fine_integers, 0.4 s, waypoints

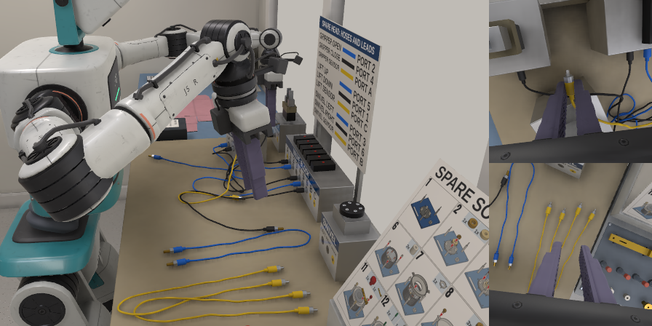R 404 -349 1102, 19 5 -98, 25 -97 0, 27. L 577 328 960, 0 -12 -99, 0 -99 12, 12. Base. Camera 270 -1067 1497, 14 89 -43, 99 -15 1
40440,-34874,110236,-30790,-3881,-3115,2724,57674,32770,95990,30182,-2,-18,1214,0,0,0

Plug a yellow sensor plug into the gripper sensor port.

40445,-34862,110233,-30795,-3884,-3116,2724,57638,36091,91586,30213,-12,5,13,0,-1,0
